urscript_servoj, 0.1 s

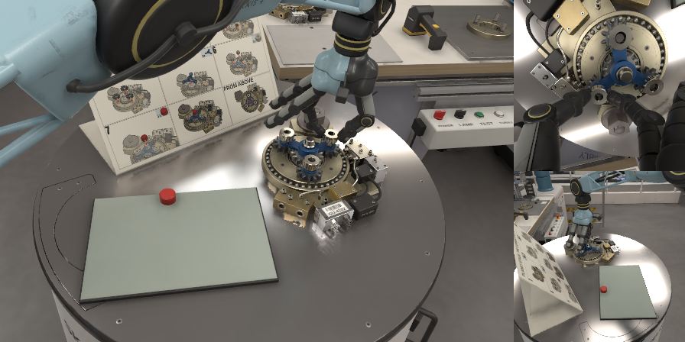R joints -28 61 28 54 -26 70 -108, 746 569 79, 1 0 -100, -94 35 0, 23, tips 0 -25 175, 30 121 161, 0 21 178, -30 126 156. Torso joints 624. Base. Camera 508 -99 584, 10 73 -67, 99 -8 7
servoj([-0.4856, 1.0585, 0.4855, 0.9452, -0.4483, 1.2193, -1.8885])
rq_move(217)
set_thumb([0.000, -0.025, 0.175])
set_index([0.030, 0.121, 0.161])
set_middle([0.000, 0.021, 0.178])
set_ring([-0.030, 0.126, 0.156])
set_torso([0.624])
set_base([0.000, 0.000, 0.0000])

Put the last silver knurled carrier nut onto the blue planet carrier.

servoj([-0.5170, 1.0492, 0.4085, 0.9382, -0.3801, 1.2107, -1.5222])
rq_move(242)
set_thumb([0.000, -0.010, 0.170])
set_index([0.030, 0.125, 0.156])
set_middle([0.000, -0.002, 0.168])
